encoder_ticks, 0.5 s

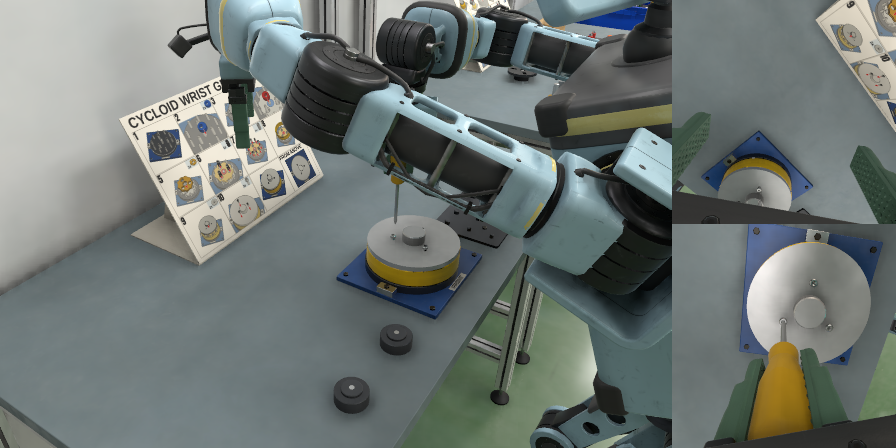R joints 116 8 -80 95 -84 100 -23, 421 33 214, 0 0 -100, -93 -36 0, 27. L joints 133 19 -100 54 -72 100 71, 618 188 302, 0 0 -100, 60 -80 0, 110. Torso joints 447. Base. Camera 12 855 688, 46 -70 -54, -84 -54 0
3373,2137,1136,3133,1088,3185,1788,27,3567,2269,908,2661,1233,3182,2856,110,447,0,0,2048

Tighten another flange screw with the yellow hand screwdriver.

3355,2128,1126,3129,1068,3176,1634,0,3566,2269,908,2662,1233,3182,2856,110,447,0,0,2048
